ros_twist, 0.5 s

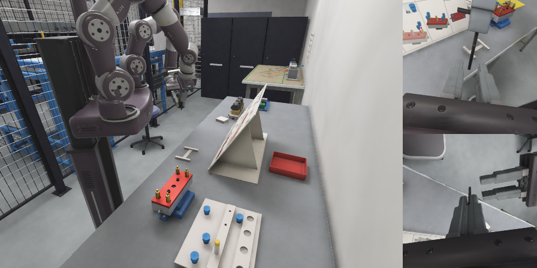R 291 29 1061, -12 42 -90, -20 88 44, 4. L 278 89 1017, 20 -87 -45, -97 -23 0, 24. Base. Camera 247 -892 1353, 13 88 -47, 99 -14 0

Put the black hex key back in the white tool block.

right_twist: {linear: {x: 0.000, y: 0.000, z: 0.000}, angular: {x: 0.00, y: 0.00, z: 0.00}}
right_gripper: {position: 0.000}
left_twist: {linear: {x: 0.010, y: -0.051, z: -0.027}, angular: {x: -0.02, y: 0.00, z: 0.00}}
left_gripper: {position: 0.024}
cmd_vel: {linear: {x: 0.000, y: 0.000}, angular: {z: 0.000}}
